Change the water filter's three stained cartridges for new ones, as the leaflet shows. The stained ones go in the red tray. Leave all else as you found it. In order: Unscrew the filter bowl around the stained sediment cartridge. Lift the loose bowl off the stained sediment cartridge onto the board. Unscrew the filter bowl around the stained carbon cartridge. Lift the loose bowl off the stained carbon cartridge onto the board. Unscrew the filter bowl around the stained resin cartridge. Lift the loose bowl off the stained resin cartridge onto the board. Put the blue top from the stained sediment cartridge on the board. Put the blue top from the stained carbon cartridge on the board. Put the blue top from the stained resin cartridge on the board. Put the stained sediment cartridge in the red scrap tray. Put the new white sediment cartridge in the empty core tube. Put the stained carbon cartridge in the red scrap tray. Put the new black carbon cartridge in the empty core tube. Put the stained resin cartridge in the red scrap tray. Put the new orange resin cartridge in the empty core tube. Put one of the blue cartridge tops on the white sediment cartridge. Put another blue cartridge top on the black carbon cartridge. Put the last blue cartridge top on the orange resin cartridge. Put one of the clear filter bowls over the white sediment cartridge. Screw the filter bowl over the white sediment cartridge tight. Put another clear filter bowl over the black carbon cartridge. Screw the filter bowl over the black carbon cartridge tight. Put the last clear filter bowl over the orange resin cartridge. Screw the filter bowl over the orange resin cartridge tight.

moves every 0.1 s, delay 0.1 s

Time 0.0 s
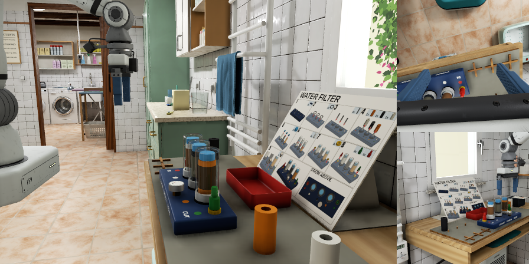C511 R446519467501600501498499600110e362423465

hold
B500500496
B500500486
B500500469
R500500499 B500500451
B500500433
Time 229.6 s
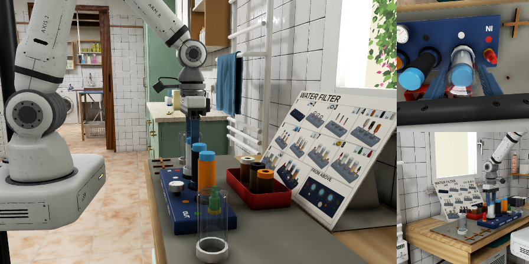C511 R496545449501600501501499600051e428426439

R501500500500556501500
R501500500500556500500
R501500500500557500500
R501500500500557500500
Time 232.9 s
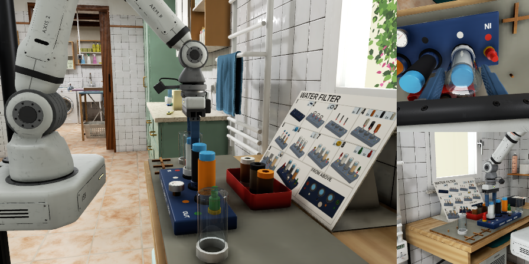C511 R496546449501600501477499597059e429426439

R500499500500443500500
R500499500500443500500
R500500500500444500500
R500500499500444500500
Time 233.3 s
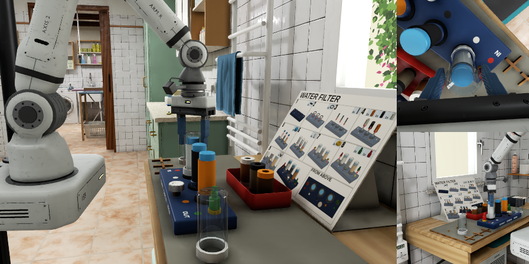C511 R496546448500600501412499548059e429426439

R500500499500444500500
R500500500501444500500
R499500500501443500500
R499500500500443500500
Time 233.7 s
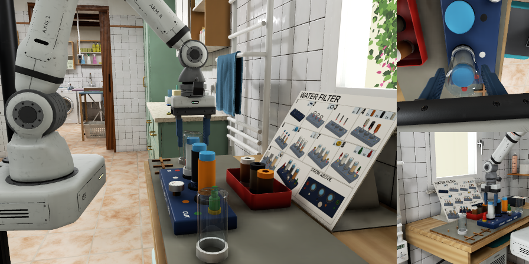C511 R497546447499600501405499468059e429426439

R500500500500444500500
R500499501500448500500
R500499501500467500500
R500500500500487500500
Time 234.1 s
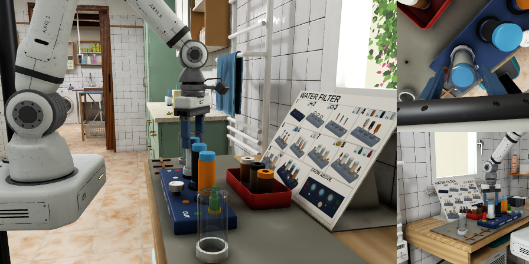C511 R497546447498600500458499409059e429426439

hold
R500500500500500500482
hold
hold
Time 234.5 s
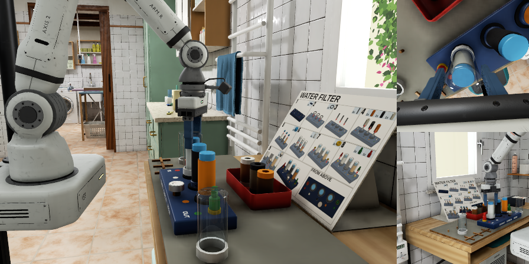C511 R498546447498600500469499405057e429426439

hold
hold
hold
R500500500500524500500
R500500500500547500500
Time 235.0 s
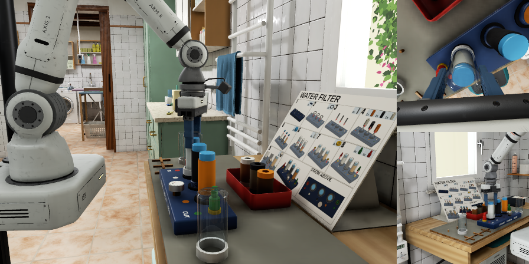C511 R497546447498600500469499405052e429426439

R500500500500556500500
R500501500500556500500
R501501500500556500500
R501501500499556500500
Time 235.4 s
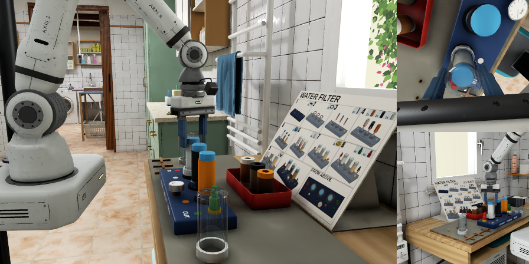C511 R496546447498600501408499461052e429426439

R501501500499557500500
R501500500499557500500
R501500500500556500500
R501500500500556500500
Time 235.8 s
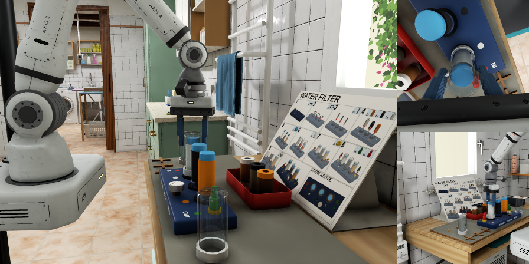C511 R496546448500600502409499542052e429426439

R501500500500557500500
R501500500500557500500
R500500500500556500500
R500500500500556501500
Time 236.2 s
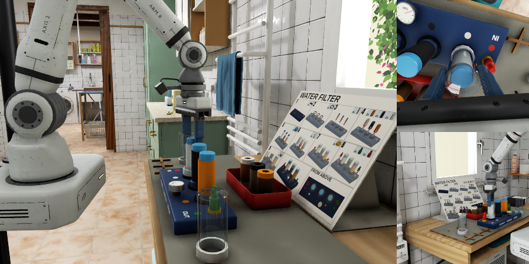C511 R496546449501600501461499592052e429426439

R501500500500556501500
R501500500500557501500
R500500500500557500500
R500500500500556500500
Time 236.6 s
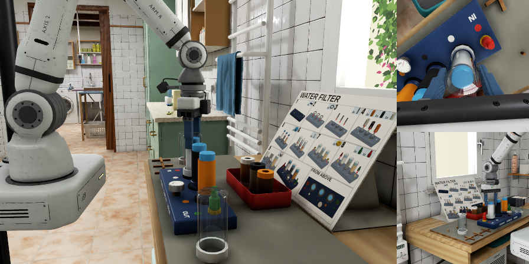C511 R497546449501600500551499586052e429426439

R500500500500556501500
R500500500500557501500
R500500500500557500500
R500500500500556500500
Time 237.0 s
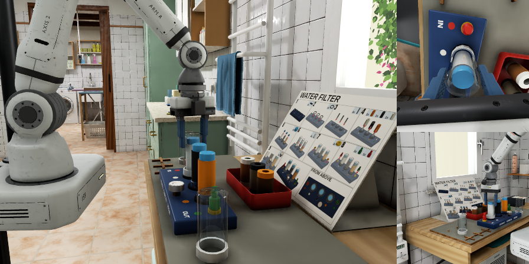C511 R498546449501600499598499520052e429426439

R501500500500556501500
R501500500500557501500
R501500500500557500500
R501500500500552500514
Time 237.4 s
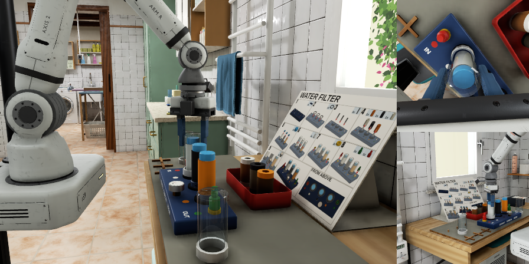C511 R498546448500600499587499450052e429426439

R501500500500533500508
hold
R500500500500502500500
hold
